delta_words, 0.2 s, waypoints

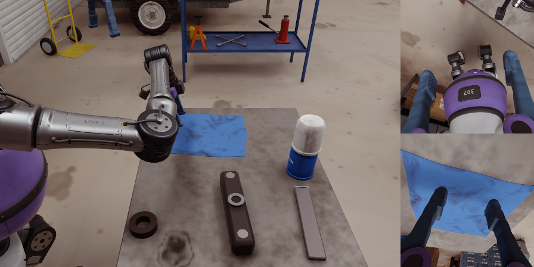R -69 593 937, 26 97 -2, 7 0 100, 59. L -278 311 969, 0 100 0, 71 0 -71, 100. Camera 658, 0 58 82, 100 0 0

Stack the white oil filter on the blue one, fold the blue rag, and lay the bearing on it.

R left 1 down 11 away 1 tipright 1
